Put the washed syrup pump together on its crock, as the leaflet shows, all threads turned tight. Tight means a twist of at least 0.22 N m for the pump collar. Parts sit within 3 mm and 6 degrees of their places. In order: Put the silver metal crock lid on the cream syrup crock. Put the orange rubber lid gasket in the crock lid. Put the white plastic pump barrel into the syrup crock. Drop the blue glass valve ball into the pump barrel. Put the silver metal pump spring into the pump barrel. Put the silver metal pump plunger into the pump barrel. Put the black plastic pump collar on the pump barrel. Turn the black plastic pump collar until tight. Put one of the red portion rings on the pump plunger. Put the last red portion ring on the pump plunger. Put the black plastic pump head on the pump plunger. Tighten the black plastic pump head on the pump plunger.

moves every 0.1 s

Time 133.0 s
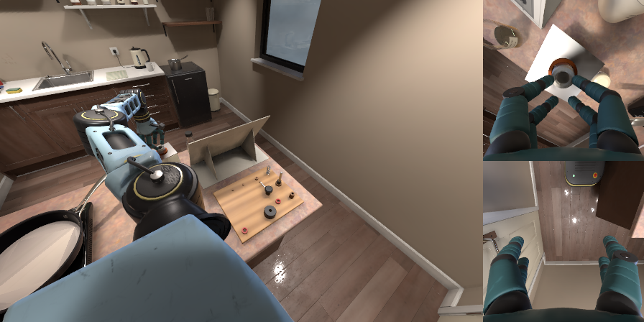C545 R623575232499600500447499585112t519434631i519566631m481566631r481434631e582506169 L400621398502600500472500404028t518521631i519477631m481483631r481517631e421554327 E558545

Lt500502500i500499500m500495500
Lt500499500i500503500
Lt500497500i500505500
Lr500501500
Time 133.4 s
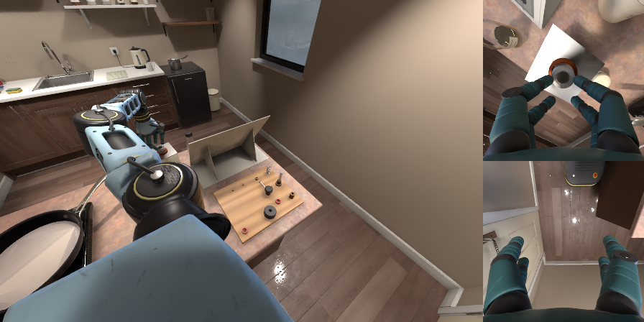C545 R623575232499600500447499585112t519434631i519566631m481566631r481434631e582506169 L400621398502600500472501404026t518521631i519479631m481480631r481520631e421554327 E558545

hold
hold
L500495498t500501500i500499500m500498500r500502500
L500489498t500502500i500498500m500497500r500503500
L499479498r500502500
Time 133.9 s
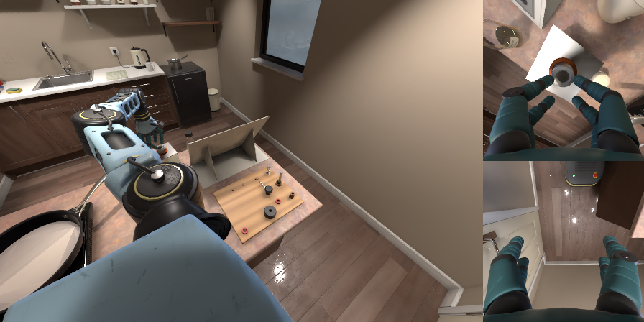C545 R623575232499600500447499585112t519434631i519566631m481566631r481434631e582506169 L400619398502600500472500404028t518522631i519478631m481478631r481522631e421553326 E558545

L499472498t500503500i500497500m500497500r500503500
L500469498t500502500
L500470499r500501500
L500479499
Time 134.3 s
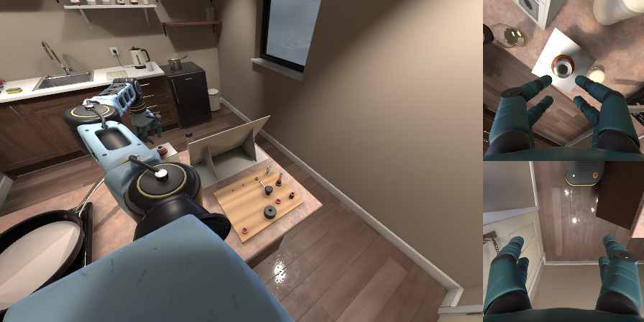C545 R623575232499600500447499585112t519434631i519566631m481566631r481434631e582506169 L400611398501600500472501404032t518524631i519476631m481476631r481524631e420551326 E558545

L500488499
hold
hold
hold
L506495494500498500500
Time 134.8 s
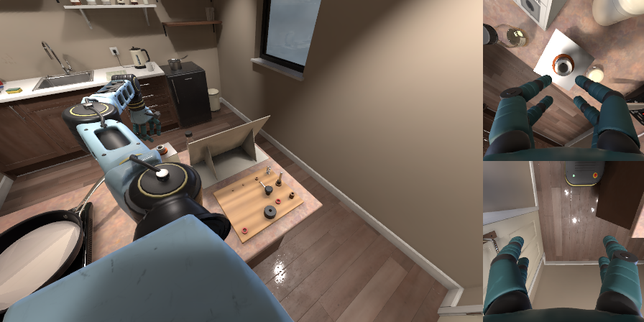C545 R623575232499600500447499585112t519434631i519566631m481566631r481434631e582506169 L400608398502600500472501404033t518524631i519476631m481475631r481524631e421550326 E558545

L513490489500497500500
L524483482500494500500
L533477476500492500500
L540473471500490500500
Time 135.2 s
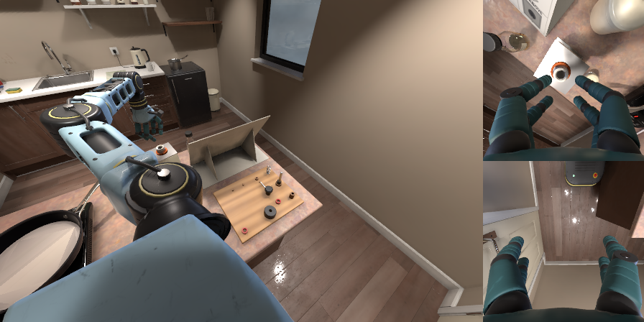C545 R624575232499600500447499585112t519434631i519566631m481566631r481434631e582506169 L407604394501600500477500403033t518524631i519476631m481475631r481524631e416547319 E558545

L542472469500489499500
L545474468500489499500
L546477469500489499500
L548481469500489499500
